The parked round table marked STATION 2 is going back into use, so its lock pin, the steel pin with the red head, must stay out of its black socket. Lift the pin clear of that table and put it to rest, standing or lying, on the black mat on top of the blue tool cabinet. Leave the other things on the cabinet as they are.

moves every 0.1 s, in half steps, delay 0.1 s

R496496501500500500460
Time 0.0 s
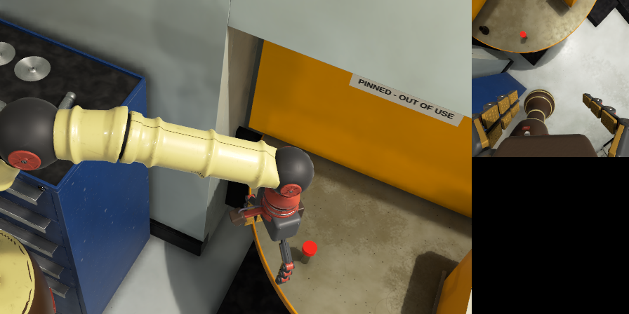C552 R542772400499600500536500407132e438684397

R500506506499500498460
R507520517501500496460
R512538528500500494500
R517552537500498492500
R524566547501498489500
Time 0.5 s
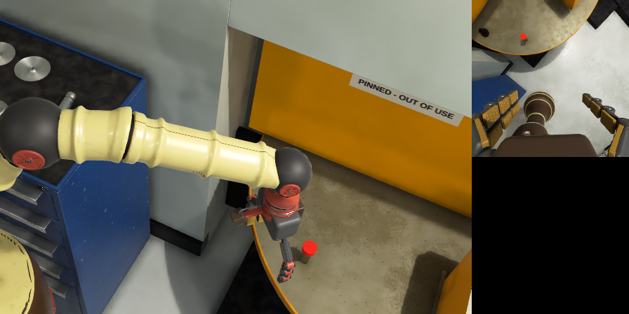C552 R544777404502600500536499407129e439685398

R528574554503498489460
R530582558503500489463
R532582559502500487500
R532584559502500487500
R532582559504500486500
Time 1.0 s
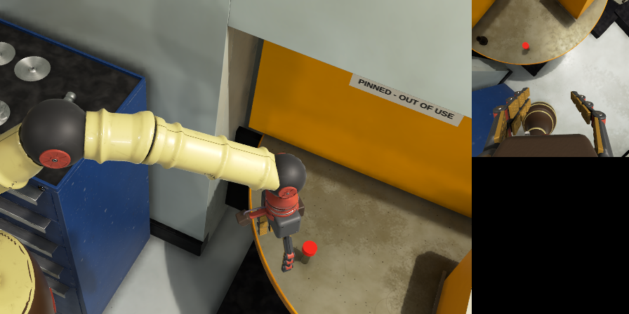C552 R553798418511599501536497407086e446691404

R532584559504500486500
R532584559504500486500
R532584557505500488500
R532584557507500488500
R532584557507500488500
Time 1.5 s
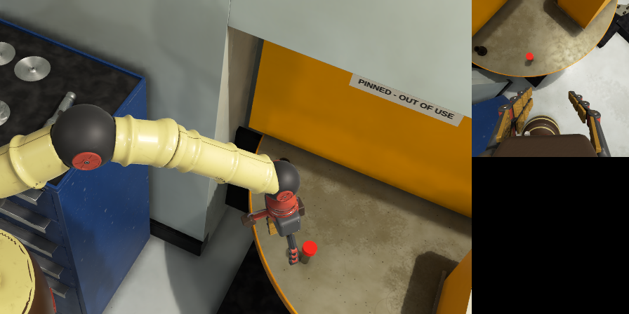C552 R562823434521598504536496407081e457704412

R532584557506500486500
R534582559506500486500
R533582557507502488500
R533584557507502488500
R533586557507502488500
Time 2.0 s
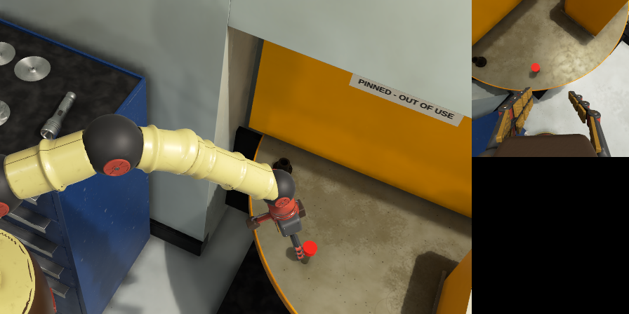C552 R570843448529595508534497406081e464716418

R533584557507500488500
R535584554507500488500
R534584552507502489500
R534584551507502489500
R532576545506500492500
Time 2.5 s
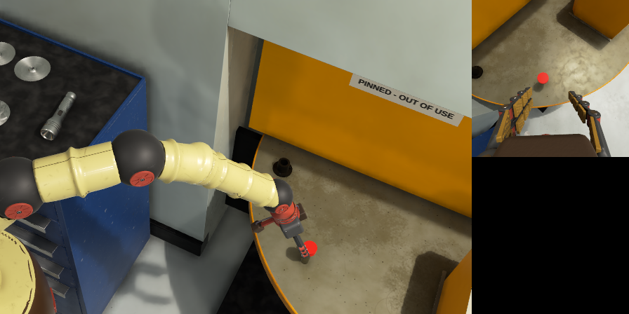C552 R580868463538592512532499405081e475739428

R527566534505498494500
R522550527
R516536518501498498500
R509520510
hold
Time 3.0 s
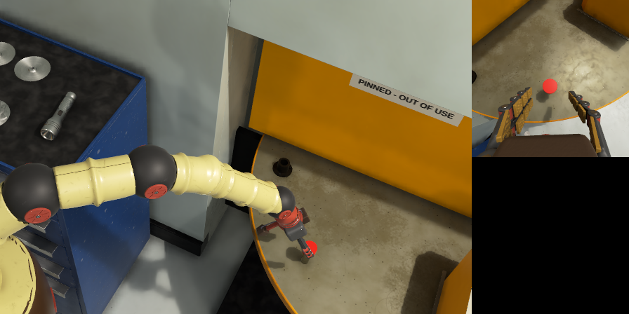C552 R586881470539591514533500406081e479753431

R499498498
hold
hold
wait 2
R499492496
hold
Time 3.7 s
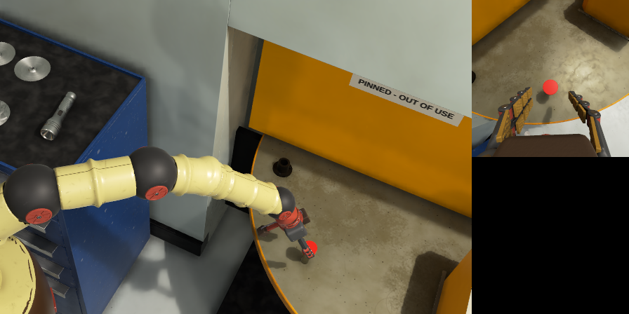C552 R586882470540591514534500406081e479754431

hold
hold
hold
R502508499
R509520502
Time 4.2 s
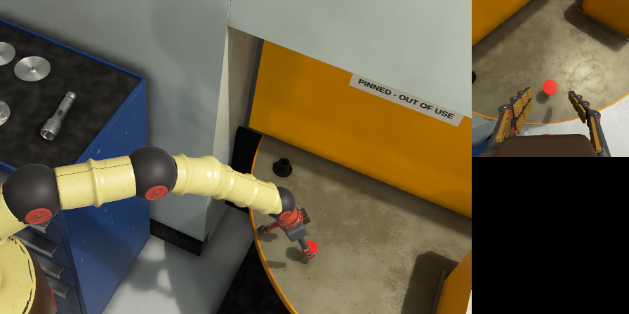C552 R586881470540591514534500406081e479754431

R514534504
R519538507
R519542507
R519540507499500498482
R516536506
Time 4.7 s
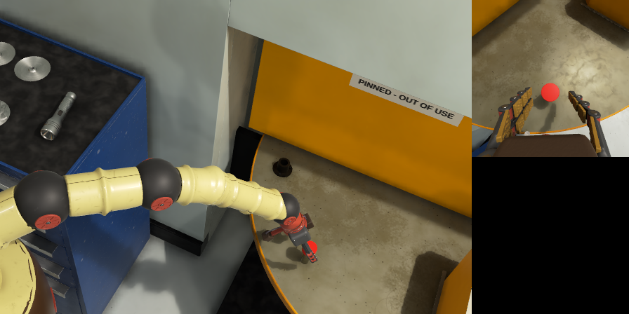C552 R591892471539591514534500406081e482765432

R514528504
R508520500502500499500
R506512498
hold
hold
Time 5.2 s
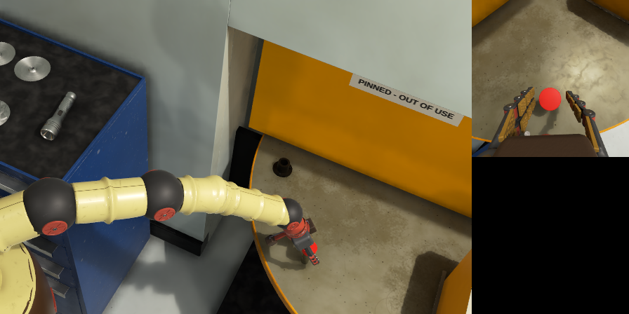C552 R594899472539591514534500406066e483776433

R500494500
hold
hold
hold
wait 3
R495494497
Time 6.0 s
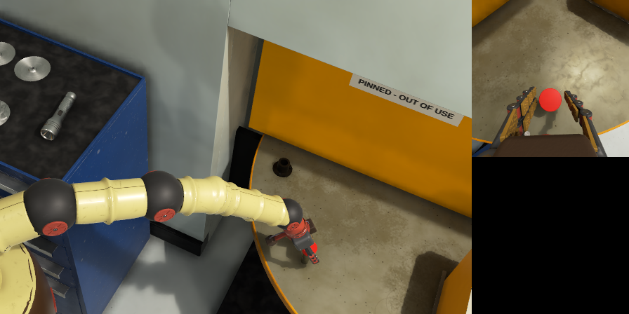C552 R594899473540591514534500406063e483777433

hold
hold
hold
R498496499500500500466
hold
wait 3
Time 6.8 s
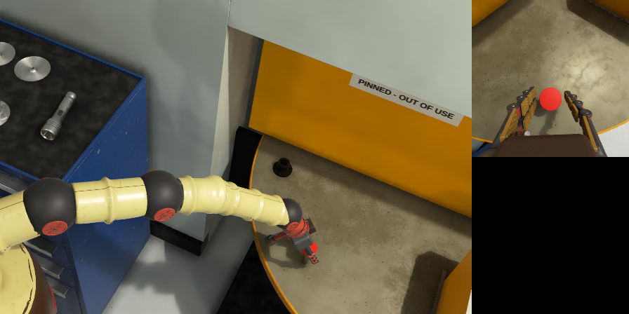C552 R594898473540591514534500406061e483777433

hold
hold
hold
hold
hold
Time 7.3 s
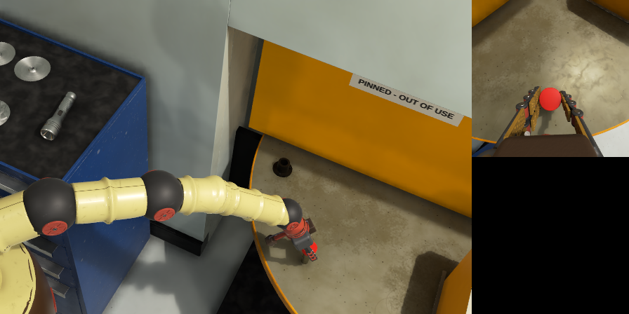C552 R594898473540591514534500406042e483777433

R499494498
R498484499
R497470497
R495454497
R492446494
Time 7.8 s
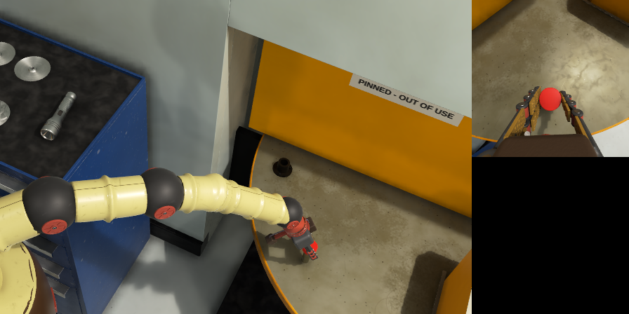C552 R594894473540591514534500406042e483772433

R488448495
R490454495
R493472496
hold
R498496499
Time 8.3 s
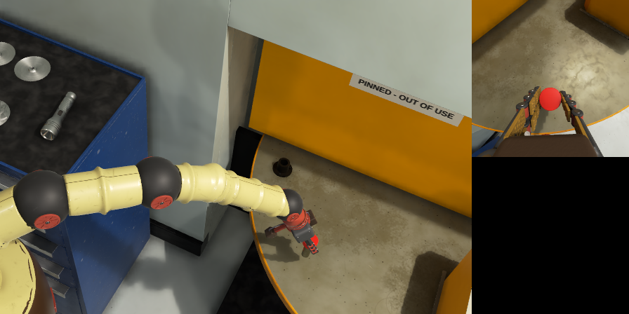C552 R592886472540591514534500406042e482764432

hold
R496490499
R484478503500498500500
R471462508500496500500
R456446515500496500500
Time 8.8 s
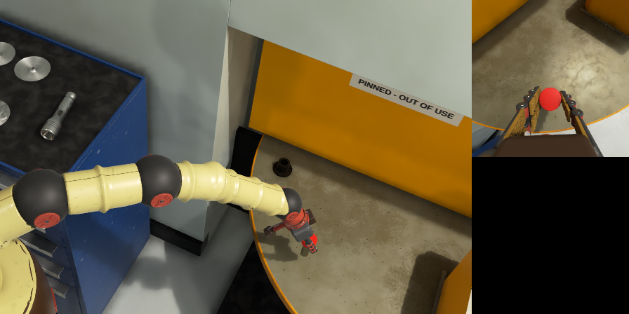C552 R590885473539591514534500406042e481762432

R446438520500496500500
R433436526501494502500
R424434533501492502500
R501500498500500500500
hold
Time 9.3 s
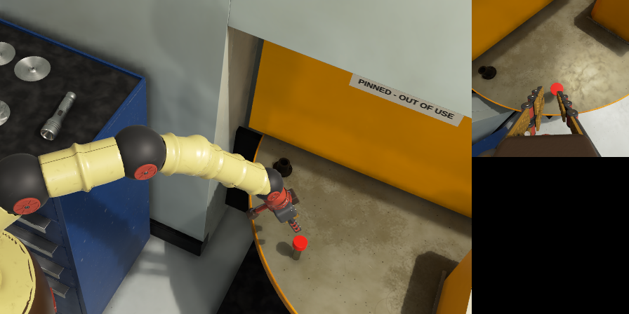C552 R578869479541590517538500408029e473742435

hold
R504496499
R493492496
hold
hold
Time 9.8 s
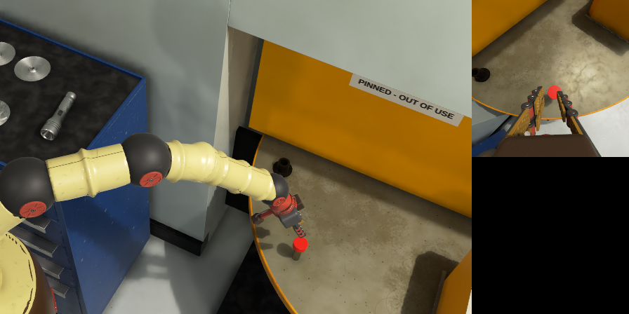C552 R581874477540590516537500407029e475747434

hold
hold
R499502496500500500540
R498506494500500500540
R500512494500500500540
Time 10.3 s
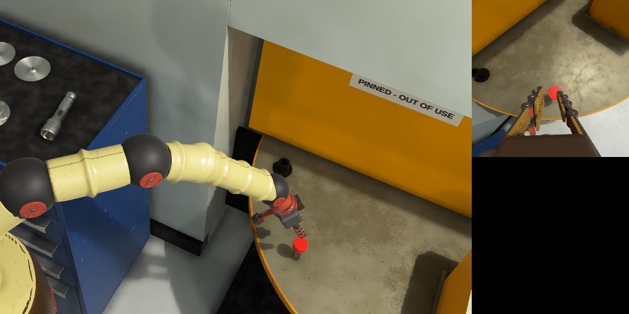C552 R581876476540590516537500407029e476748434

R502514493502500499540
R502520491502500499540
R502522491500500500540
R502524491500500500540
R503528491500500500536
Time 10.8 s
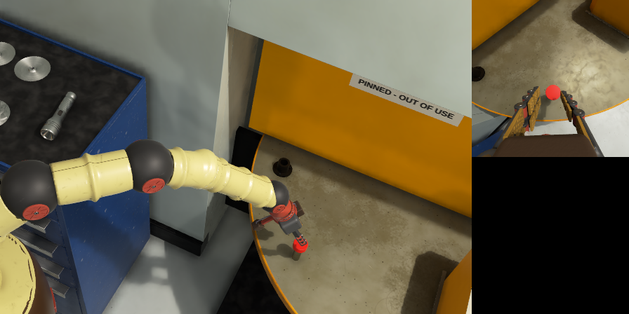C552 R582882475540590516537500407055e477753434

R503532491
R506534492
R509536495
R512534499
R511532501
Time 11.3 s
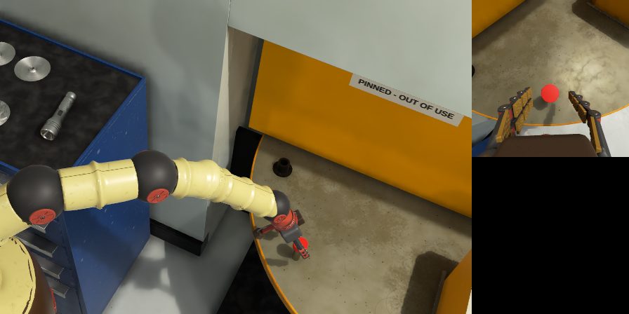C552 R584891474539591516537500407082e479760433

R509528502501500498481
R509524502
R509520502
R509516502500500500500
R504514501
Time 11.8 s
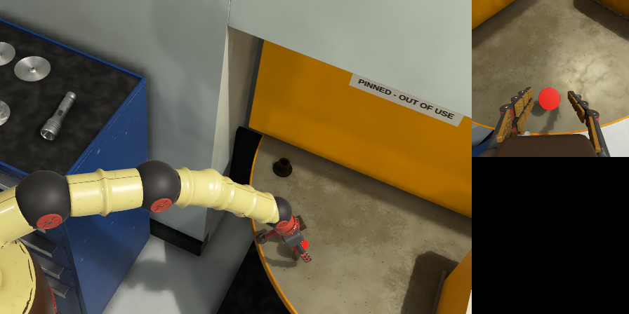C552 R587899475540590516537500407071e481771434

R502506501
hold
hold
hold
R497496497500500500466
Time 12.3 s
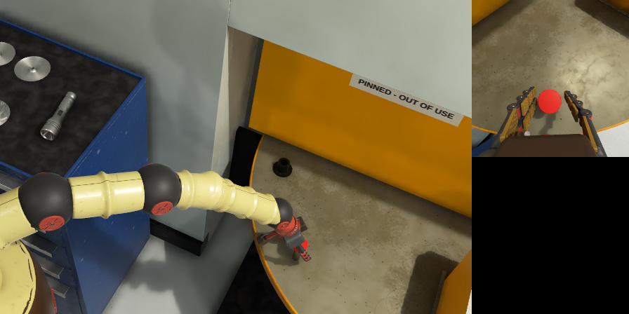C552 R588900475540590516537500407063e482773434

hold
hold
hold
hold
hold
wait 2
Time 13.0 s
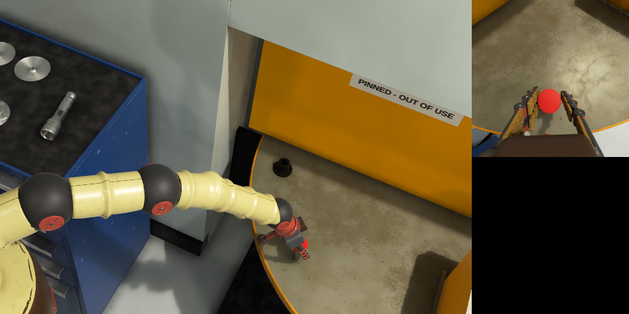C552 R588900475540590516537500407043e482773434

hold
hold
R499494498
R499484498
R497472497
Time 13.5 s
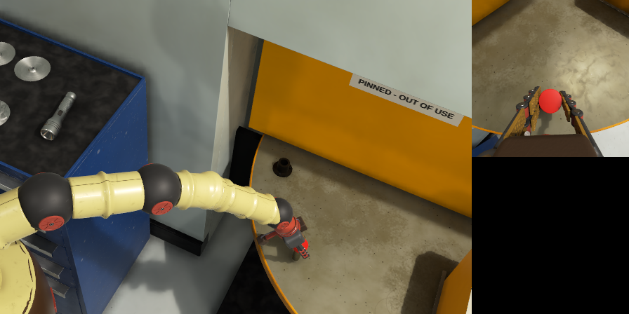C552 R588900475540590516537500407041e482773434

R495454497
R492448494
R490446495
R490456495
R493470496
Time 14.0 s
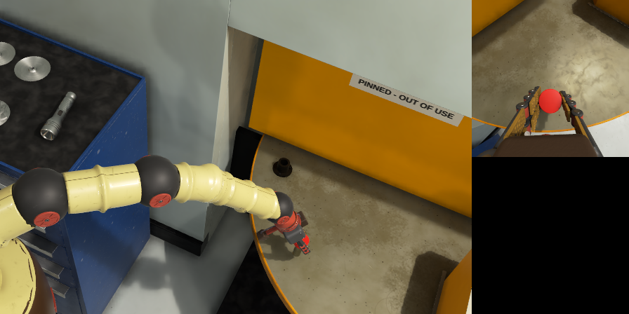C552 R587891474540590516537500407041e480763433

hold
hold
hold
R484478503
R469460509500498500500
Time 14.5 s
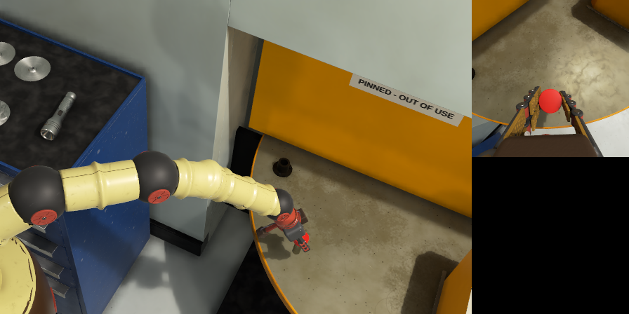C552 R586888474540590516537500407041e479759433

R457442517500496500500
R446436522500494500500
R433430528500492500500
R424424533501492502500
R418422539501490502500
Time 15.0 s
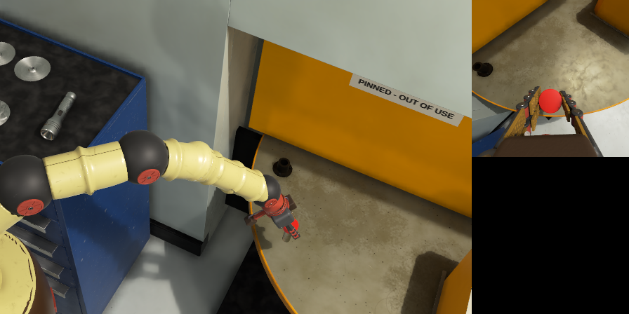C552 R573874480540590518541500409041e470739436

R414424542501490502500
R411428545499488502500
R412430547499488502500
R414430548501488502500
R414430548501488502500
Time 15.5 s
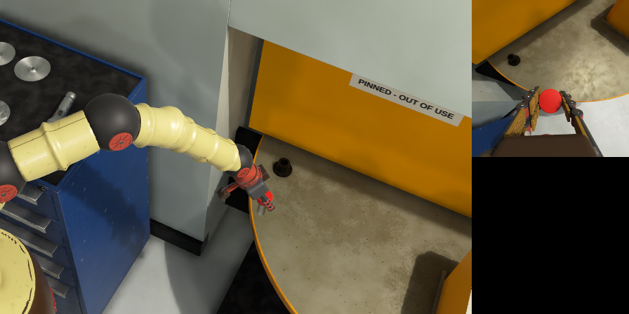C552 R553858490538590521549500413041e459723439

R412428549501486502500
R412428549500486500500
R412428549500486500500
R412430549501486502500
R412430549501486502500
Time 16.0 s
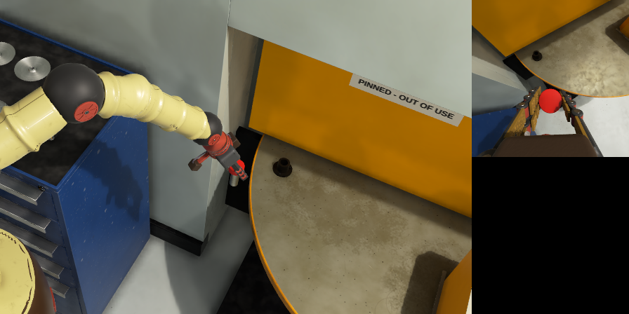C552 R531841503536590525558499419041e443707440

R414428548501484502500
R414428548501484502500
R413428551501484502500
R410430549499484502500
R413428551500484500500
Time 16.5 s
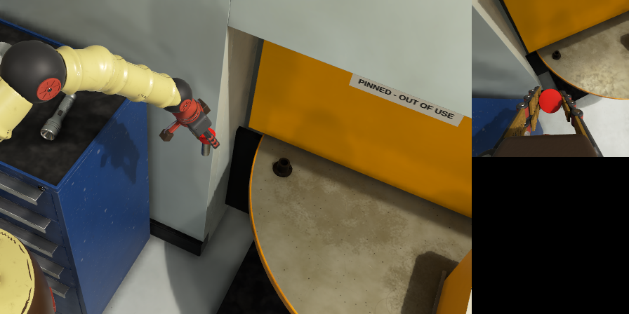C552 R509824516532590530568500427041e427695440

R412430549500484500500
R410432549501484502500
R408434550501482502500
R407438552501482502500
R405442553500482500500
